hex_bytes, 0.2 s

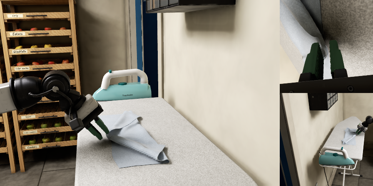R -119 292 752, 58 80 17, -77 60 -22, 14. Camera 1201, -1 23 97, 100 3 0

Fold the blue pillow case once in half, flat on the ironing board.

87070173059C78A7279FA
